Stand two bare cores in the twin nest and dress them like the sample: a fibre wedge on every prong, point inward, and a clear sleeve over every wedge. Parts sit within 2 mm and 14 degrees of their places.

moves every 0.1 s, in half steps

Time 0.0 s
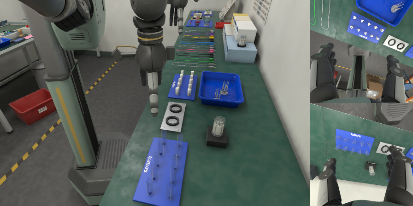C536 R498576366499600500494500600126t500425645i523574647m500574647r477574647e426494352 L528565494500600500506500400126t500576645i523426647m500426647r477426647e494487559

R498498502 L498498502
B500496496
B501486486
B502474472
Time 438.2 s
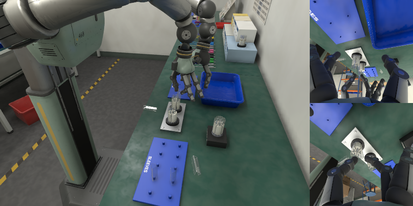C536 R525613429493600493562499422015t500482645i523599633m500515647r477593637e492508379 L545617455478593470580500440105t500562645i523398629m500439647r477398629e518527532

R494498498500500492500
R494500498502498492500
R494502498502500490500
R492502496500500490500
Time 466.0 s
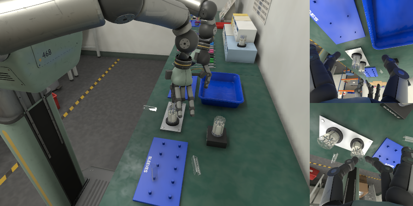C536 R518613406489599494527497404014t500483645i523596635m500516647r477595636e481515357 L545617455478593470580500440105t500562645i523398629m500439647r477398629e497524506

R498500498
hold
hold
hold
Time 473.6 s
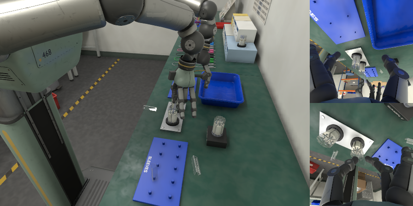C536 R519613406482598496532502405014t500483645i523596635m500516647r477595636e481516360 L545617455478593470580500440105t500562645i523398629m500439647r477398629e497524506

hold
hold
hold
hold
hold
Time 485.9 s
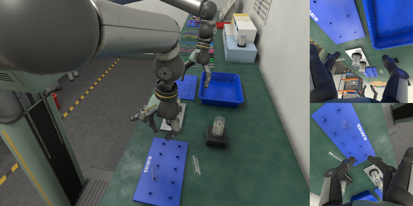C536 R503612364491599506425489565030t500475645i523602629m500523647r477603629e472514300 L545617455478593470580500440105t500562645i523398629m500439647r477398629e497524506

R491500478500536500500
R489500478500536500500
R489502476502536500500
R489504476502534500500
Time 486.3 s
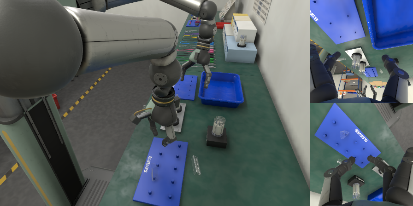C536 R502612360493599508443489581030t500475645i523602629m500523647r477603629e469517293 L545617455478593470580500440105t500562645i523398629m500439647r477398629e497524506

R489504478500534500500e487506478
R489504480500536500500
R491506480500536500500
R491506476500536500500
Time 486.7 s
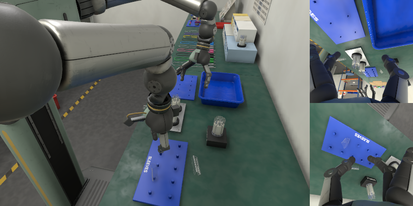C536 R501613354496599510470489595030t500475645i523602629m500523647r477603629e465519288 L545618455478593470580500440105t500562645i523398629m500439647r477398629e497524506

R491504476500536500500
R491504476500536500500
R491504478500536500500
R489504478500536500500
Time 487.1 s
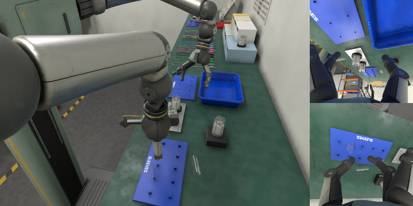C536 R499615349499599511497489599030t500475645i523602629m500523647r477603629e461521283 L545617455478593470580500440105t500562645i523398629m500439647r477398629e497524506

R487504478500536500500
R489502478500536500500e483502485
R491502478500536500500
R491504480500534500500
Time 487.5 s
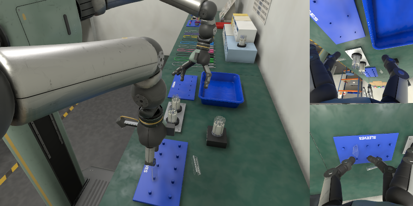C536 R498616345502599511524489596030t500475645i523602629m500523647r477603629e457522279 L545618455478593470580500440105t500562645i523398629m500439647r477398629e497524506

R493504484500528500500
R494504488500520500500
R496502494500510500500
hold
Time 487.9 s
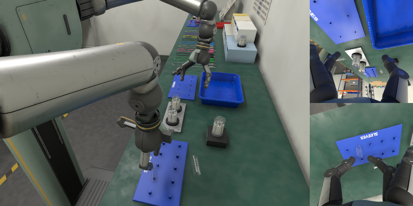C536 R497617342503599511539489591030t500475645i523602629m500523647r477603629e455524276 L545617455478593470580500440105t500562645i523398629m500439647r477398629e497524506

R498498498
hold
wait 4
R500498500
hold
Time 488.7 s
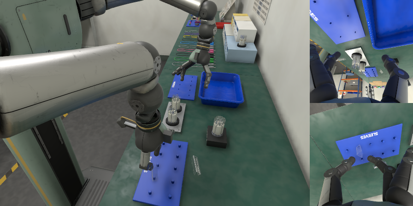C536 R497616342503599511539489591030t500475645i523602629m500523647r477603629e455524276 L545617455478593470580500440105t500562645i523398629m500439647r477398629e497524506

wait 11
R498500498 L498498496
R498500496 L498498494 B499502500
R500498492 L500498492 B498503500
R500498490 L500498492 B497504500
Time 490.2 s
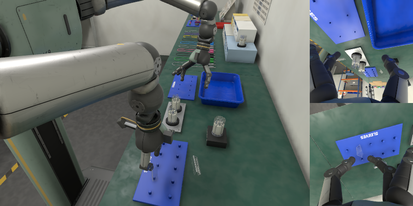C536 R497617342503599511539489591030t500475645i523602629m500523647r477603629e455524277 L545617454478593470580500440105t500562645i523398629m500439647r477398629e497524506

R500498488 L500498490 B497505500
R501498486 L501498486 B497506500
R503498484 L503498484 B496507500
R503500482 L503498482 B495508500
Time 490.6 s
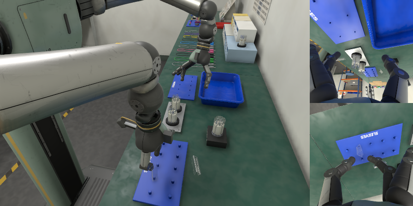C536 R497616342503599511539489591030t500475645i523602629m500523647r477603629e452524278 L545617454478593470580500440105t500562645i523398629m500439647r477398629e497524507

R501500480 L501498478 B495509500
R501498480 L501498478 B495510500
R503498478 L503498478 B494511499
R505498474 L505498474 B493511499
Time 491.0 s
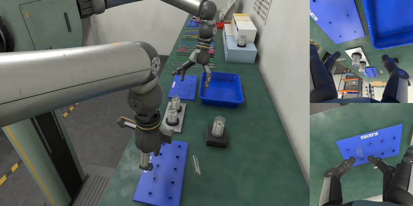C536 R497616342503599511539489591030t500475645i523602629m500523647r477603629e449524281 L545617454478593470580500440105t500562645i523398629m500439647r477398629e498525509

R505498472 L505498472 B493512500
R505498472 L505498472 B493512500
R507498472 L505498472 B493513500
R507498470e492494494 L505498470 B492513500
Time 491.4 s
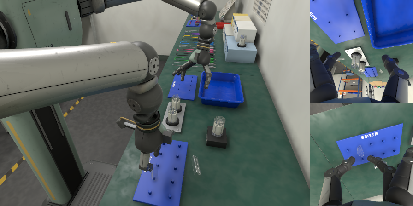C536 R497616341503599511539489591030t500475645i523602629m500523647r477603629e444524285 L545617454478593470580500440105t500562645i523398629m500439647r477398629e499525510

R505500468 L505498468 B492514500
R505498468 L505498468 B492515500
R505500470 L505498468 B492515500
R507498470 L507498470 B491514499
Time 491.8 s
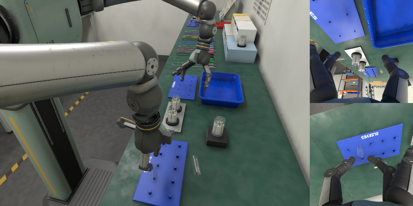C536 R497616342503599511539489591030t500475645i523602629m500523647r477603629e439523290 L545617454478593470580500440105t500562645i523398629m500439647r477398629e500525512

R507498466 L507498468 B491514499
R507498466 L505498466 B492515500
R505498468 L505498466 B492515500
R507498470 L507500470 B492514500
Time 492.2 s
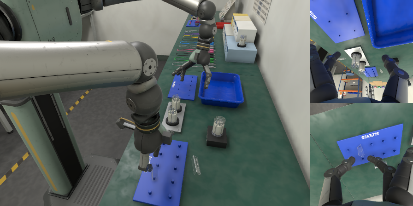C536 R497617341503599511539489591030t500475645i523602629m500523647r477603629e435523295 L545617453478593470580500440105t500562645i523398629m500439647r477398629e500525513

R507498470 L507498470 B492514500
R507498468 L505496468 B492514500
R505498470 L505498470 B492514500
R505498470 L505498470 B492513500
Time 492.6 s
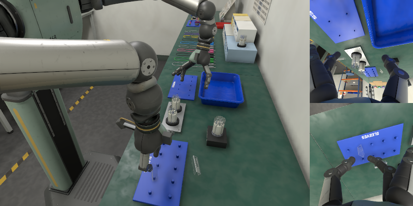C536 R497616341503599511539489591030t500475645i523602629m500523647r477603629e431524301 L545617453478593470580500440105t500562645i523398629m500439647r477398629e500526514

R505498474 L505498472 B492513499
R505498474 L505498474 B493512500
R505500476 L503498476 B493512500
R505500478 L503500478 B494511500
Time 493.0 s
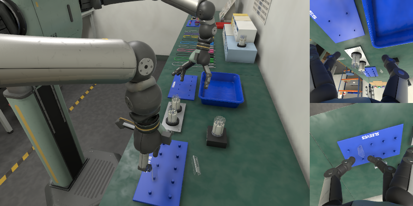C536 R496616341503599511539489591030t500475645i523602629m500523647r477603629e428524306 L544617453478593470580500440105t500562645i523398629m500439647r477398629e500526514

R503498478e502494502 L503500478 B494510500
R503498480 L503498482 B495509500
R503498482 L501498482 B495508500
R501498484 L501498484 B496507499
